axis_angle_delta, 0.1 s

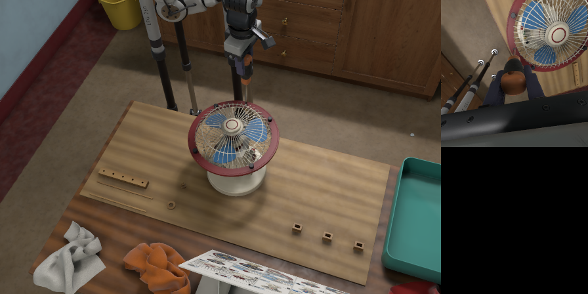R 548 284 372, 0 0 -100, 94 -35 0, 31. Base. Camera 1414 461 1297, -54 -17 -83, -19 98 -8

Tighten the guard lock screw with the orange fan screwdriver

position: 0.2 -0.2 -0.3; rotation: -0.02 -0.01 -1.00 20.5; gripper: 0.0
